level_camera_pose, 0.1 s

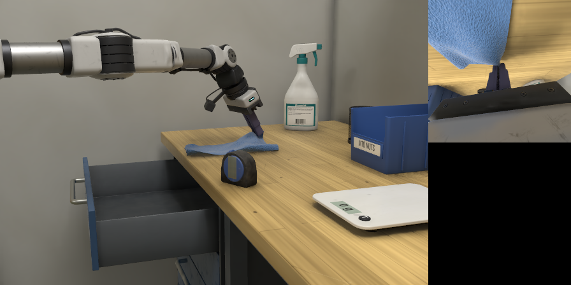R 115 251 1344, 44 88 19, -46 3 89, 2. Camera 476, 0 21 98, 100 2 0
R529563586544588519454503589002

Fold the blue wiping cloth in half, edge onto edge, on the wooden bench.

R529562586544588519454503589001
